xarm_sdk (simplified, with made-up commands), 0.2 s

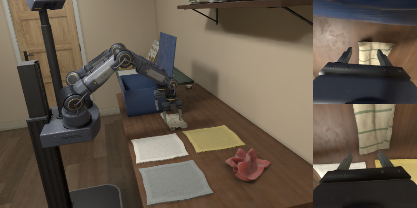R 603 -149 67, 0 0 -100, 100 0 0, 79. L 601 75 67, 0 0 -100, 100 1 0, 76. Base. Camera 247 -1635 711, 17 93 -33, 98 -20 -8
right.set_servo_cartesian([603.1, -149.5, 67.1, -179.7, 0.1, 90.0])
right.set_gripper_position(611)
left.set_servo_cartesian([601.1, 74.8, 67.4, 180.0, -0.2, 90.5])
left.set_gripper_position(591)
base.move(0.0, 0.0, 0.0)

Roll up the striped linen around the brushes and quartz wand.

right.set_servo_cartesian([605.1, -149.7, 51.0, -179.9, -0.3, 90.0])
right.set_gripper_position(573)
left.set_servo_cartesian([601.5, 75.0, 51.5, 179.9, 0.2, 90.3])
left.set_gripper_position(614)
